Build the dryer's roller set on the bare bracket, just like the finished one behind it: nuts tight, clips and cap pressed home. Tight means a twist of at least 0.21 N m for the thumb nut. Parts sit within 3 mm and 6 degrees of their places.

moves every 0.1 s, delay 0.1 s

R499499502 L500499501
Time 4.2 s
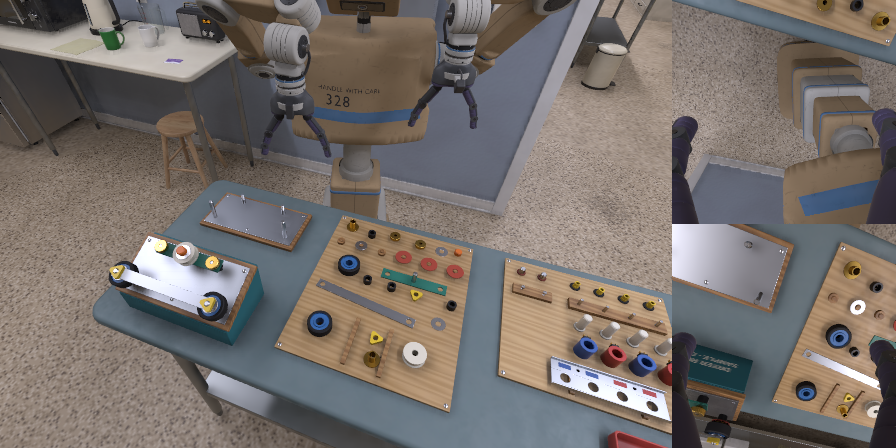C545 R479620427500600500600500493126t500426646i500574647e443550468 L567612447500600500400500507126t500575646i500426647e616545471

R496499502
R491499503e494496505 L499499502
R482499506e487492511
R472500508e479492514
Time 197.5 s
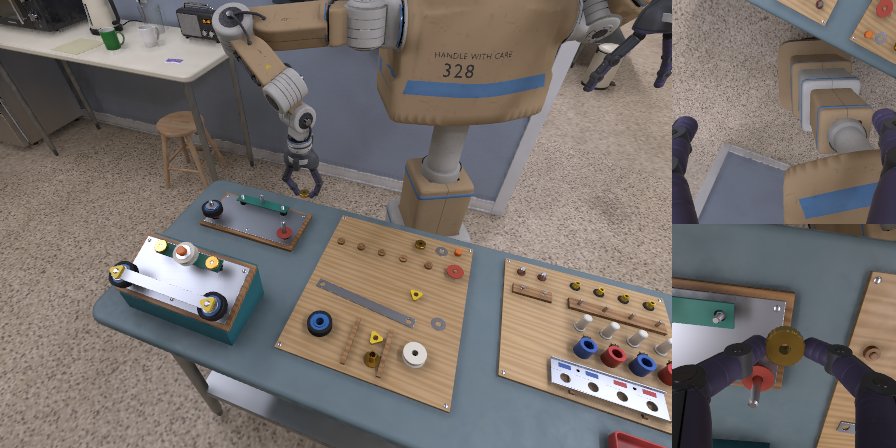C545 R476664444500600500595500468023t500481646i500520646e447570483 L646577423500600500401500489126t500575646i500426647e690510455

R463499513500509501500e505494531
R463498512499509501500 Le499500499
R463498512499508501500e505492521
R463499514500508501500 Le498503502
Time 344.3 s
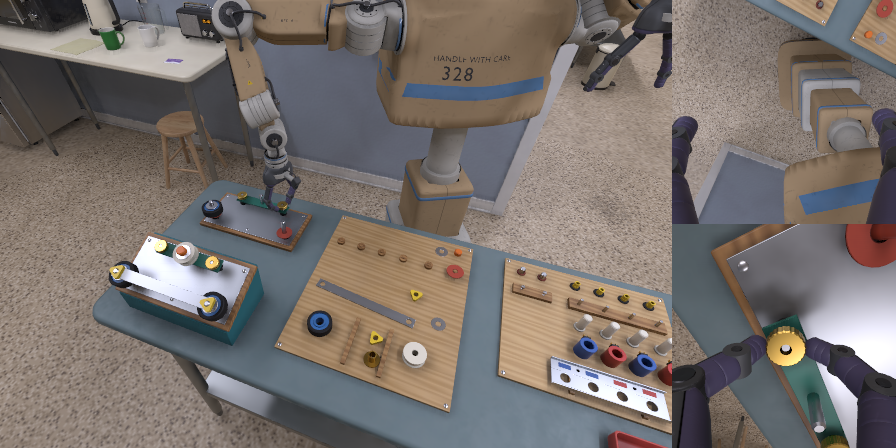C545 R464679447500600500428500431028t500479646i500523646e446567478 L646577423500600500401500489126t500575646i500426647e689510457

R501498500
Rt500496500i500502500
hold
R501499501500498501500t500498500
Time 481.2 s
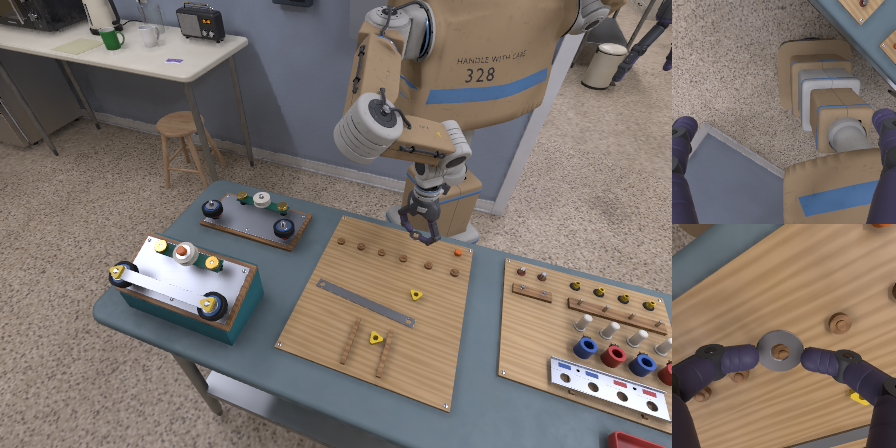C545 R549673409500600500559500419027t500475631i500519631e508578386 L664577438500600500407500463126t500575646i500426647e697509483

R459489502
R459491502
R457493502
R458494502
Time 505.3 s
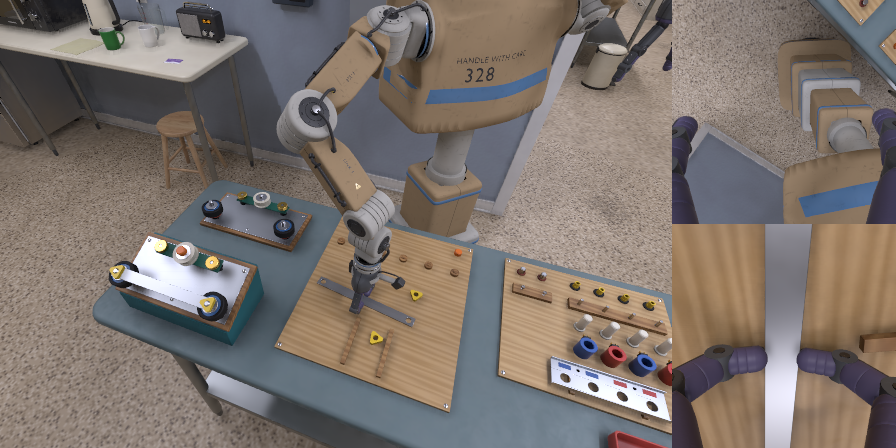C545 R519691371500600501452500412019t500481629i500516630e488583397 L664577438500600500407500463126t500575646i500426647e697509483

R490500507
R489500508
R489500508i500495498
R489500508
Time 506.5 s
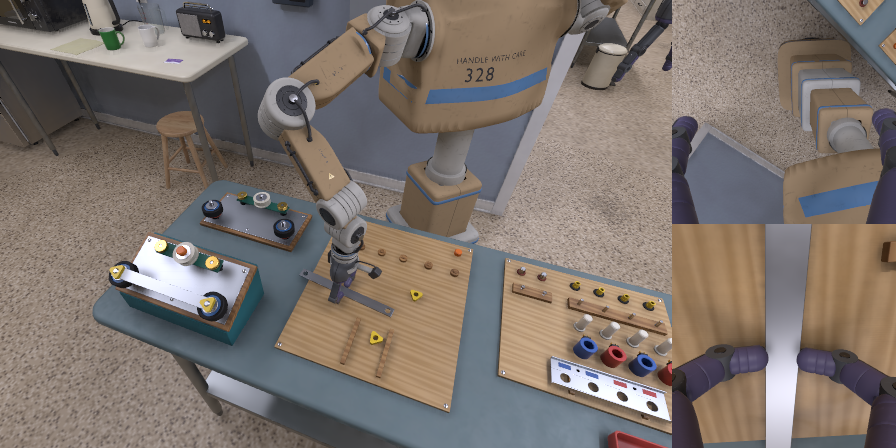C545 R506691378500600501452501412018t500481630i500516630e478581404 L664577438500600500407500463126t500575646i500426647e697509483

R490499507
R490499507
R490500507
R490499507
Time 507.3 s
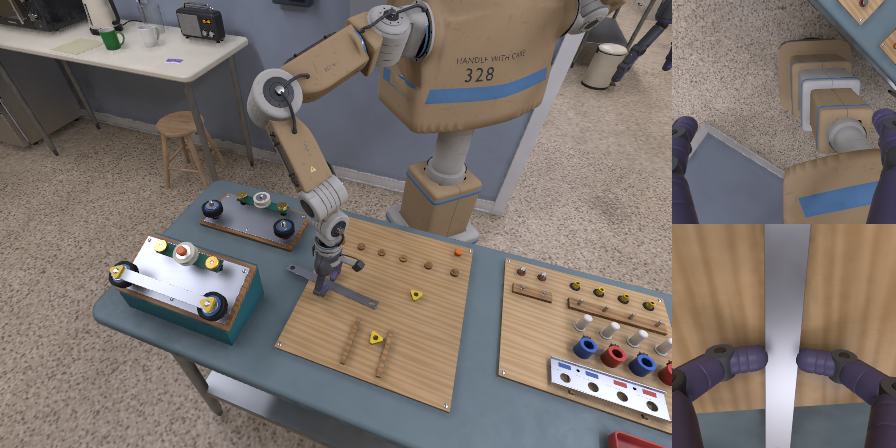C545 R497691383500600501452501412018t500481630i500516630e473579410 L664577438500600500407500463126t500575646i500426647e697509483

R490499507
R490499507
R491499507
R492499507
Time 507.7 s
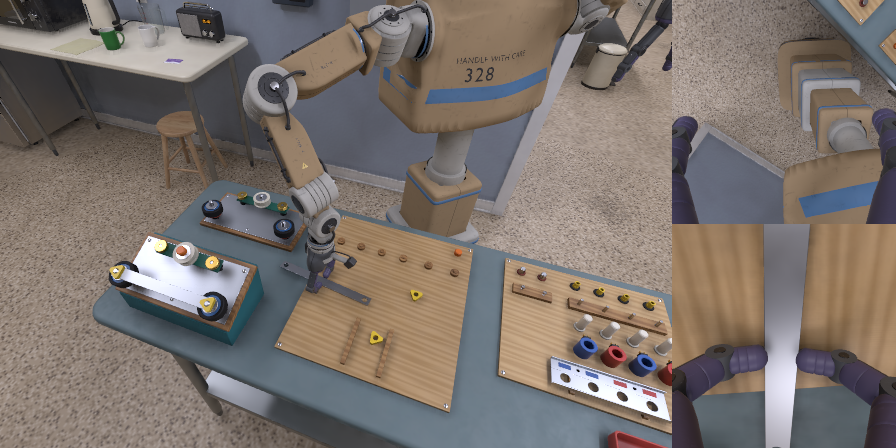C545 R493691385500600501452500412018t500481630i500516629e470578412 L664577438500600500407500463126t500575646i500426647e697509483

R492500506
R492499505
R493499505
hold
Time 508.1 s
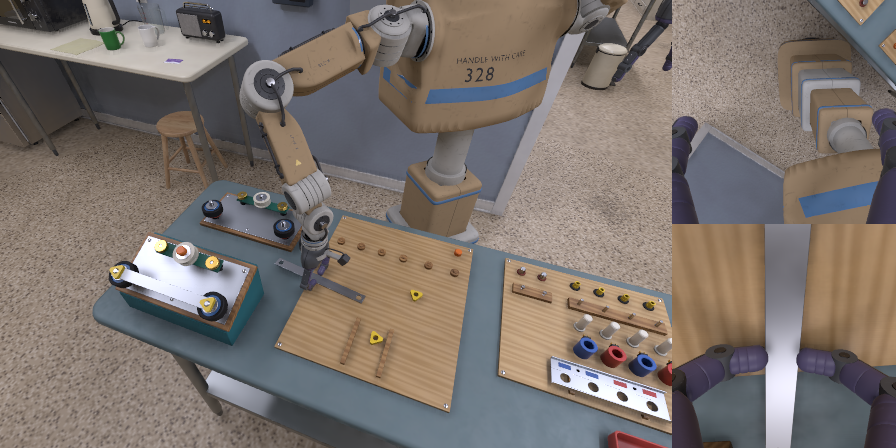C545 R490691387500600501452501412018t500481630i500516630e469577414 L664577438500600500407500463126t500575646i500426647e697509483

R499500502
hold
hold
R498500503
R496500504
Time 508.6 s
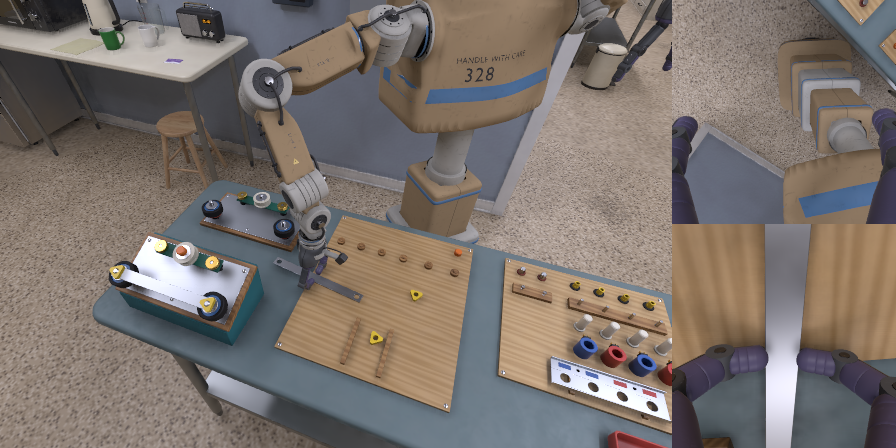C545 R489691388500600501452501412018t500481630i500516630e469577415 L664577438500600500407500463126t500575646i500426647e697509483

R493500505
R492500506
R491500506
R491500506
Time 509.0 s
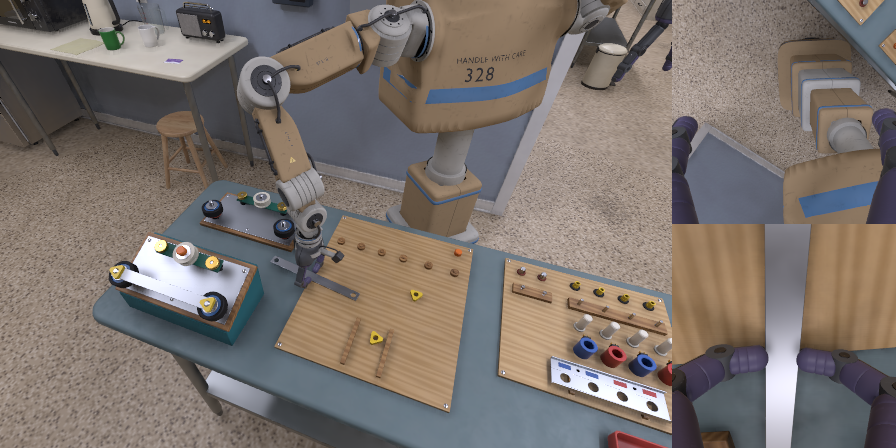C545 R487691389500600501452501412018t500481630i500516630e467576417 L664577438500600500407500463126t500575646i500426647e697509483

R491500506
R492500505
R494500505
R495500504
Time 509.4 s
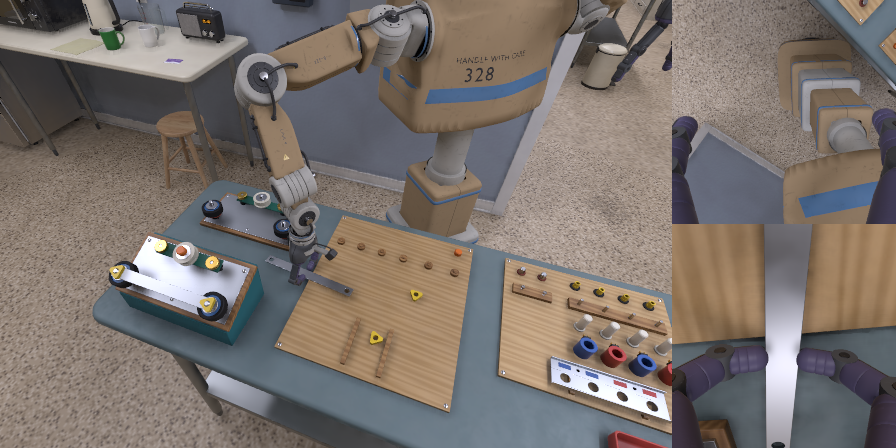C545 R482691391500600501452501412018t500481630i500516630e466575418 L664577438500600500407500463126t500575646i500426647e697509483

R497499503
R498499503
R499499502
hold
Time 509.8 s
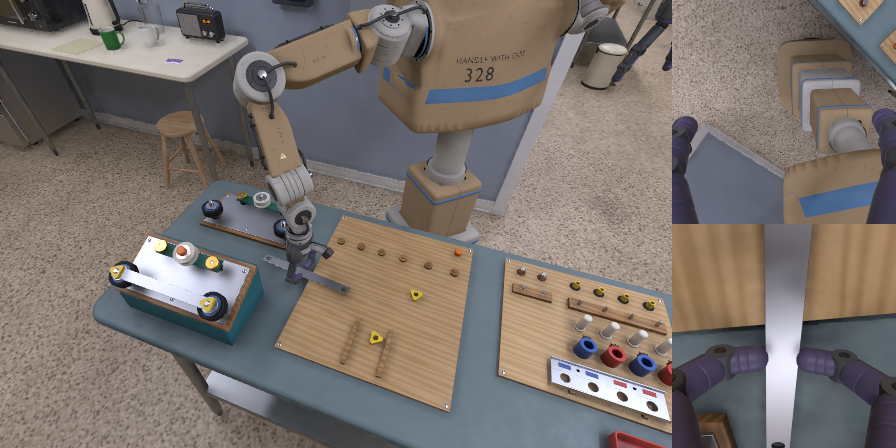C545 R481691392500600501452501412018t500481630i500516630e465575419 L664577438500600500407500463126t500575646i500426647e697509483

hold
Rt500501499i500498499
Rt500500499i500499500
Rt500498500i500502500
Rt500495500i500505500
Rt500494500i500508500
Rt500496500
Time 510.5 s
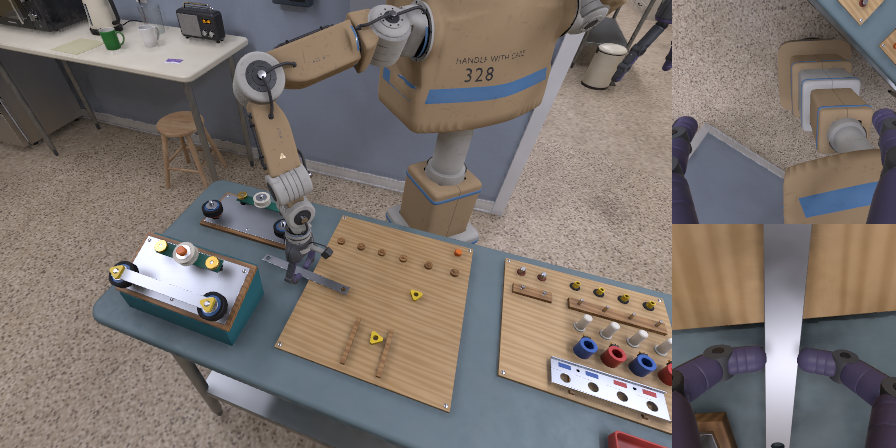C545 R481691392500600501452501412026t500477629i500520630e466575419 L664577438500600500407500463126t500575646i500426647e697509483

Ri500504501
Rt500500501
hold
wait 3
R501499501499500499500
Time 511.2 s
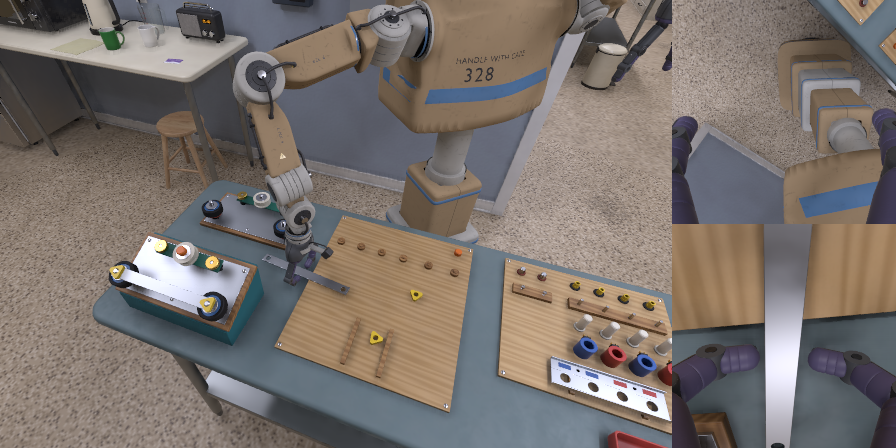C545 R481691392500600501452501412032t500475630i500524631e466575419 L664577438500600500407500463126t500575646i500426647e697509483

R502500501498500498500
R502500501498500498500
R502501501498500497500
R502501501
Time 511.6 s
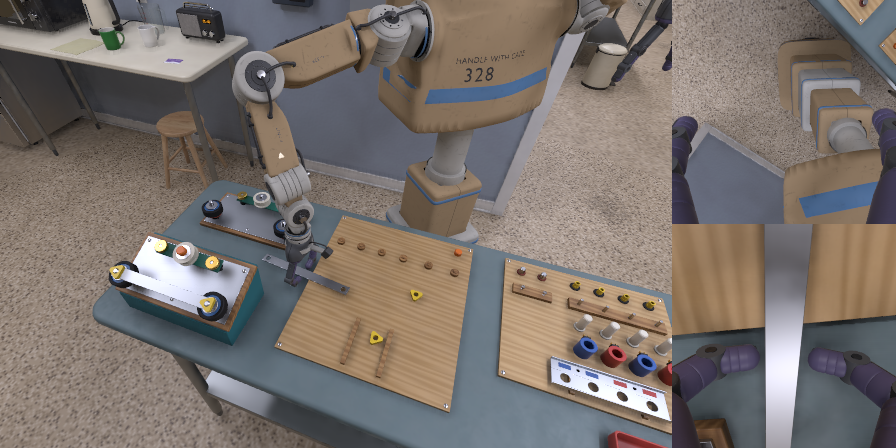C545 R482692392503600498452500412032t500475630i500524631e465575420 L664577438500600500407500463126t500575646i500426647e697509483

hold
hold
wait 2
R501500501
R501502501
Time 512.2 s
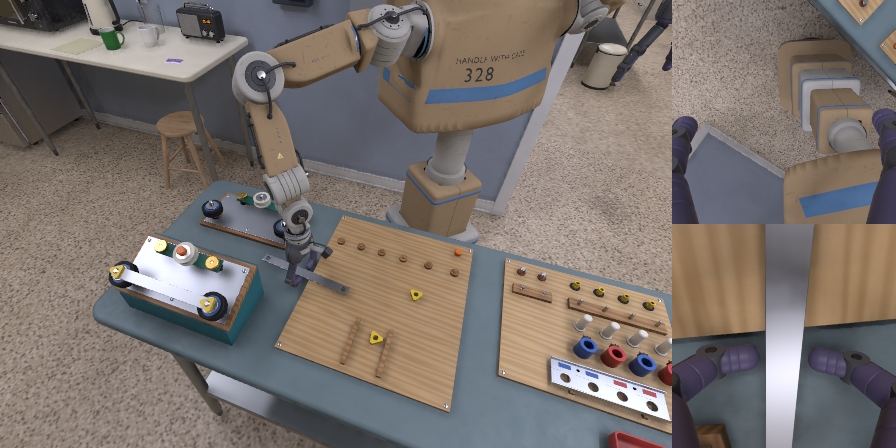C545 R482693391504600498452500412032t500475630i500524631e465575420 L664577438500600500407500463126t500575646i500426647e697509483

hold
R500501502
hold
R500500502
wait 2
R500499502
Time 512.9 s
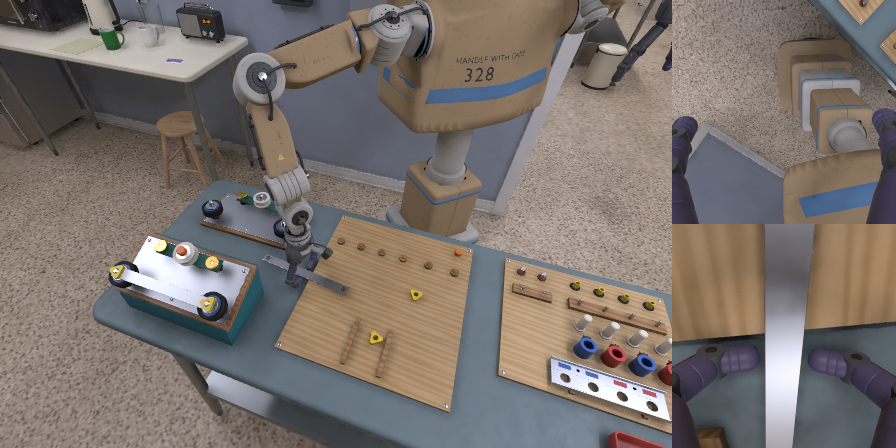C545 R482693391504600498452500412031t500476630i500524630e465576420 L664577438500600500407500463126t500575646i500426647e697509483

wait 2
Rt500505500i500496500
hold
Ri500495500
Rt500502500i500496500
Rt500497501i500496501
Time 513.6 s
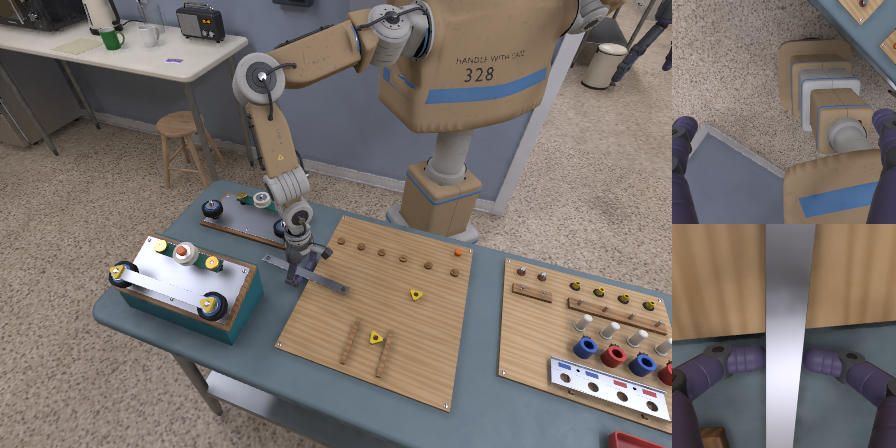C545 R482693392504600498452500412022t500479630i500518630e465576420 L664577438500600500407500463126t500575646i500426647e697509483

Rt500498500i500499500
Rt500502499i500495498
Rt500506497i500491495
Rt500507497i500489495
Rt500507497i500488495
hold
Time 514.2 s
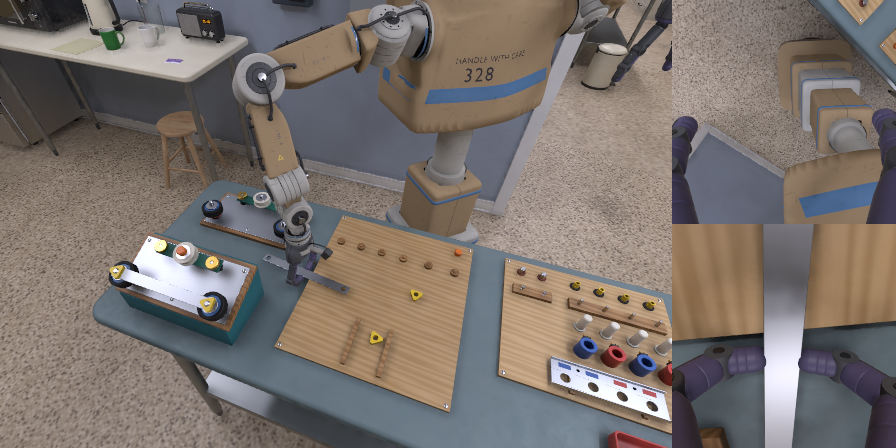C545 R482693392504600498452500412018t500481629i500516630e465576420 L664577438500600500407500463126t500575646i500426647e697509483

Rt500507497
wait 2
R501497501
R501495501
R500492501
R500490501
R501488501500500501500
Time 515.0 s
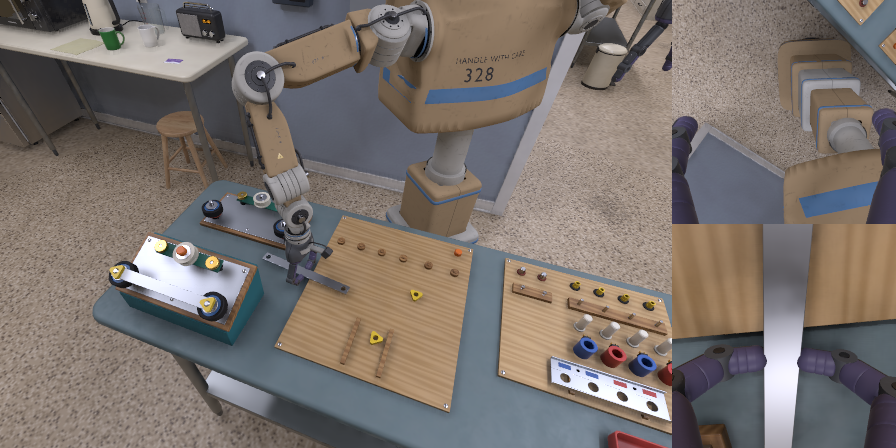C545 R482691392504600498452500412019t500481629i500516630e464574421 L664577438500600500407500463126t500575646i500426647e697509483

R501487501501500502500
R501488501
R500489501501500501500
R501489500501500502500
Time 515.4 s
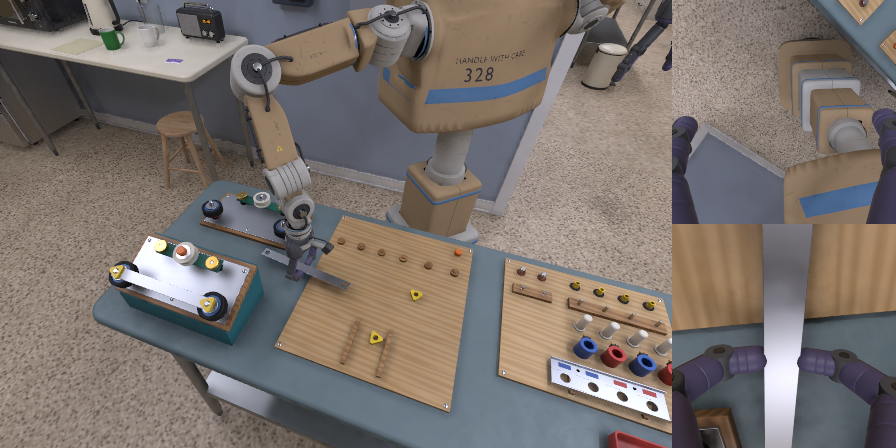C545 R482687392502600499452500412019t500481629i500516630e464573422 L664577438500600500407500463126t500575646i500426647e697509483

R502489501
R501491501501500501500
R500494501
R500496501
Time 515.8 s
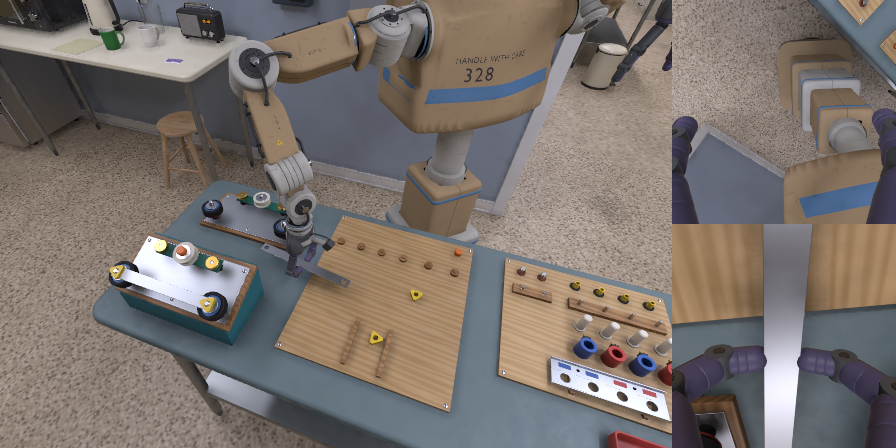C545 R482684391500600500452500412019t500481629i500516630e463572423 L664577438500600500407500463126t500575646i500426647e697509483

hold
hold
hold
R501496502
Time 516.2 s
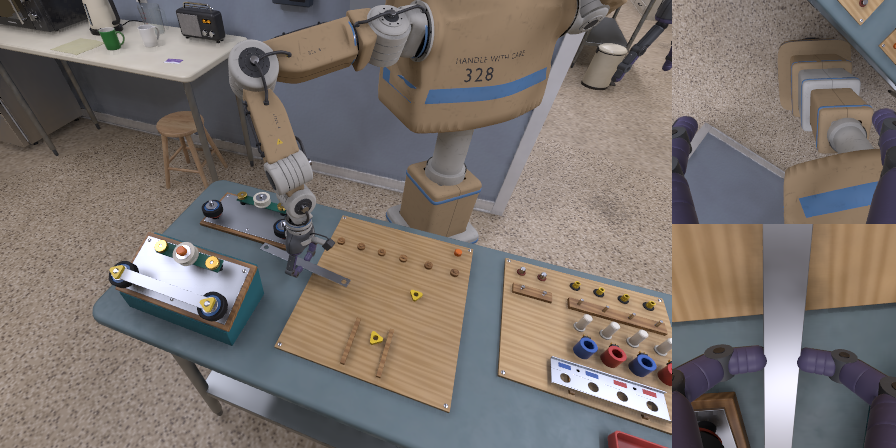C545 R482684391500600500452500412019t500481629i500516630e463572423 L664577438500600500407500463126t500575646i500426647e697509483

R501493502
R500490502
R498488503
R497486504
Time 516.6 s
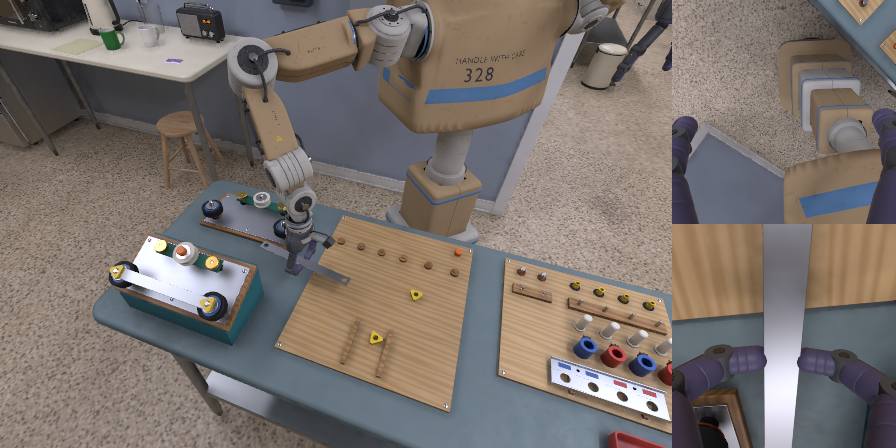C545 R482680392500600500452500412019t500481629i500516630e462570425 L664577438500600500407500463126t500575646i500426647e697509483

R496484505
R494482508500499500500
R491481511
R488483513500498500500
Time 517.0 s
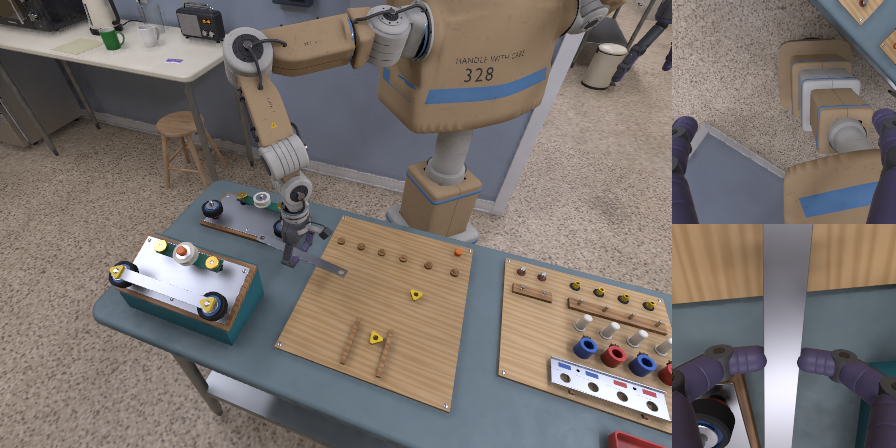C545 R479674395500600500453500412019t500481629i500516630e459567431 L664577438500600500407500463126t500575646i500426647e697509483

R486485514
R485489516500498500500
R483491518
R483494518500498500500
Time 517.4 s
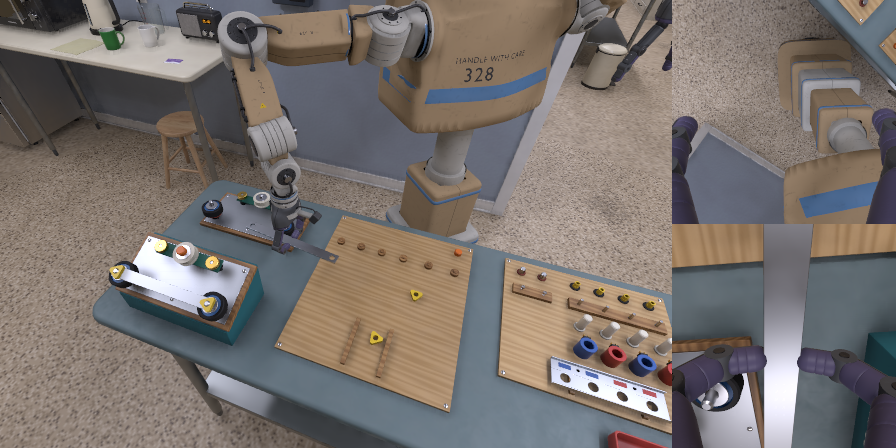C545 R472669401500600500455500411019t500481629i500516630e457563440 L664577438500600500407500463126t500575646i500426647e697509483

R483496517e497497516
R483497517500498501500
R484498517
R484498518500498500500
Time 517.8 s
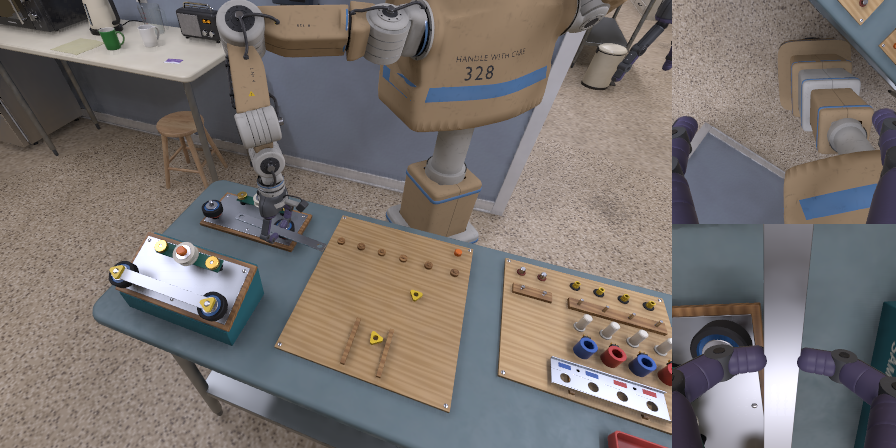C545 R464668409500600500458500409019t500481629i500516630e456560448 L664577438500600500407500463126t500575646i500426647e698508483

R484498518500498500500
R484498519
R484499518500498500500
R484499518
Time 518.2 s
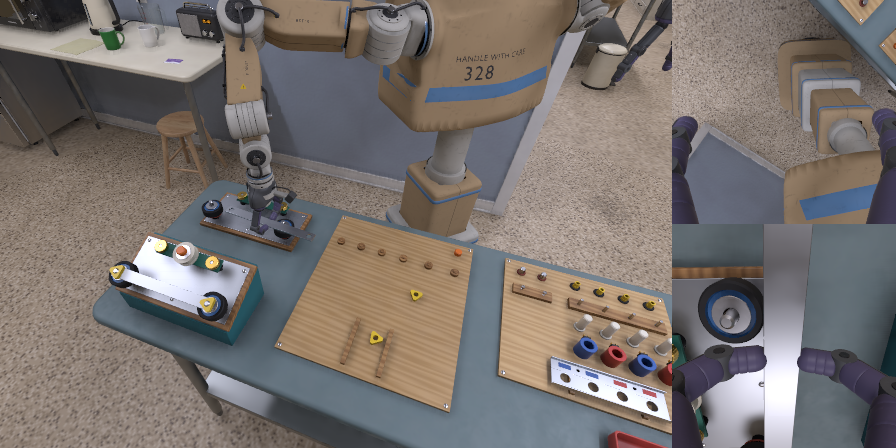C545 R458669415500600500460500409019t500481629i500516630e456558454 L664577438500600500407500463126t500575646i500426647e698508483

R484498518500498500500
R484499518
R484500518500499500500
R484501518500498500500
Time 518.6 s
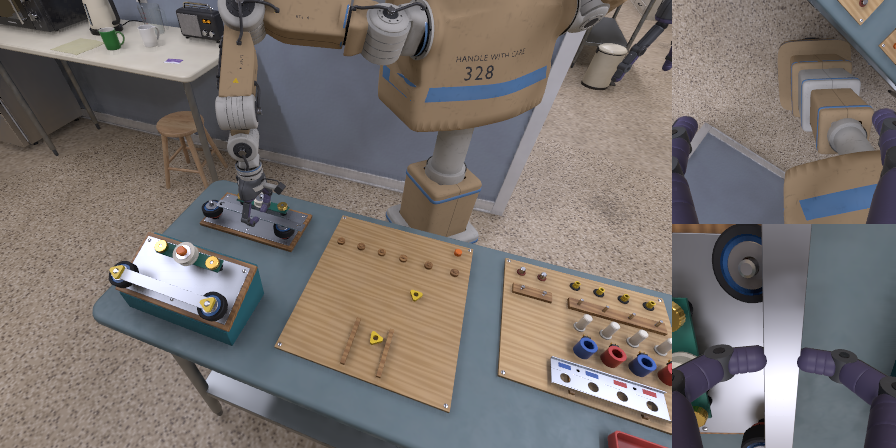C545 R450669423500600500462500407019t500481629i500516630e456556458 L664577438500600500407500463126t500575646i500426647e698508483

R485502516
R487503514
R488504513500499500500
R490504510
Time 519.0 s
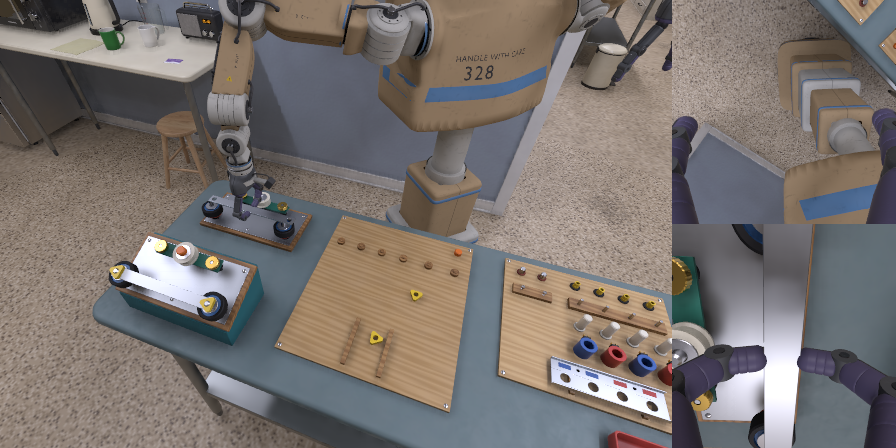C545 R444671429500600500464500407019t500481629i500516630e456556460 L664577438500600500407500463126t500575646i500426647e698508482

R493503508e500505503
R496501506
R497500505
hold
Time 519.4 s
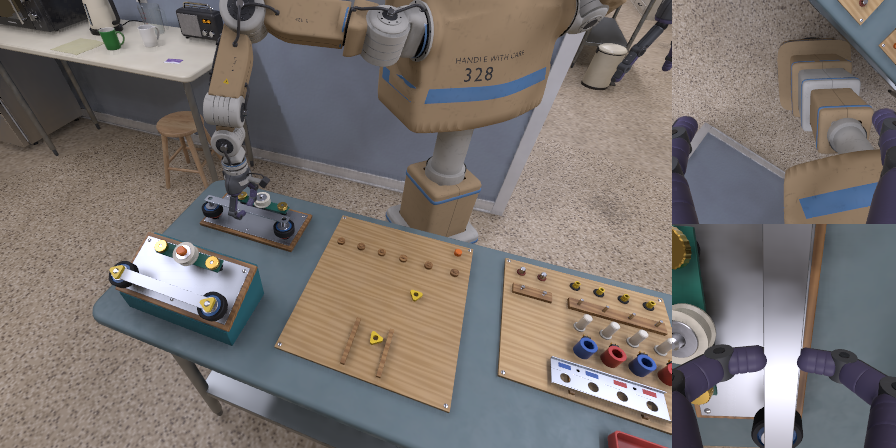C545 R441673432500600500464500407019t500481629i500516630e456557461 L664577438500600500407500463126t500575646i500426647e697509483

hold
R501498501
hold
hold
R500501501
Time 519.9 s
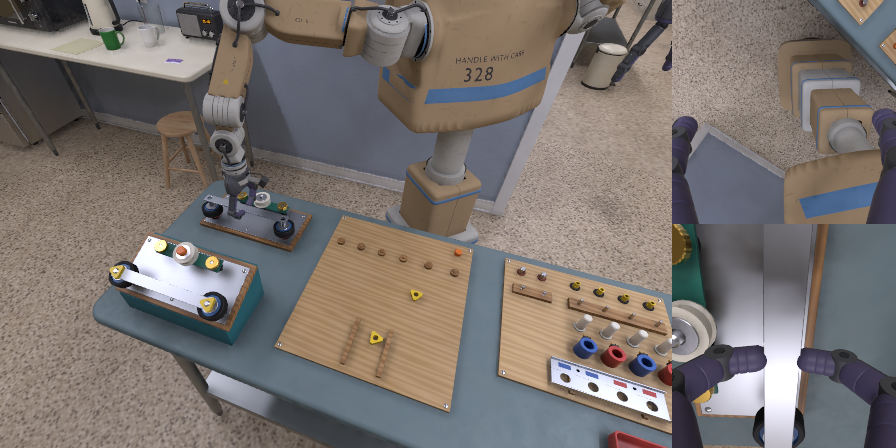C545 R440673432500600500464500407019t500481629i500516630e456558461 L664577438500600500407500463126t500575646i500426647e697509483

R499503501
R500503501
R500502501
R500501501500501501500
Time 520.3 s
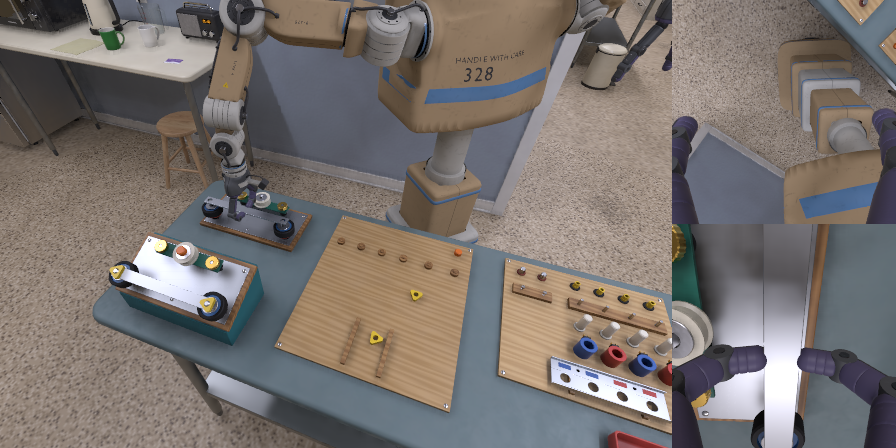C545 R440675432500600500464500407019t500481629i500516630e456559460 L664577438500600500407500463126t500575646i500426647e697509483

R501501502
R501501501
R500501501
hold
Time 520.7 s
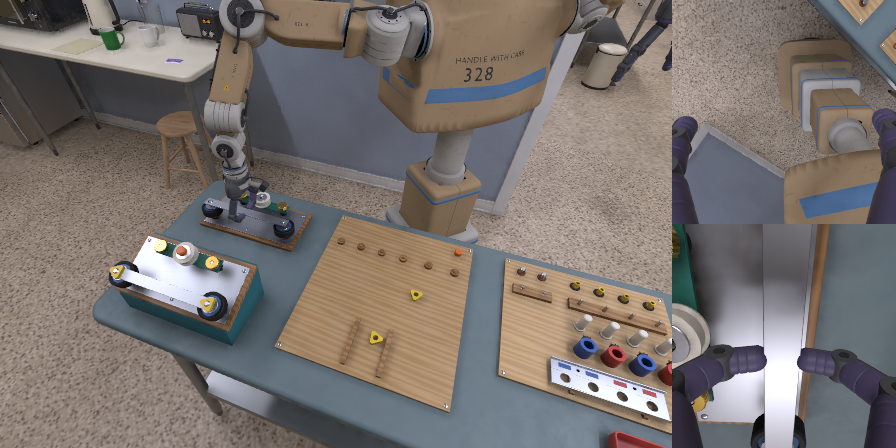C545 R440677432500600501464500407018t500481629i500516630e456560459 L664577438500600500407500463126t500575646i500426647e697509483

hold
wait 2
R501500501
R501501501
R500501501
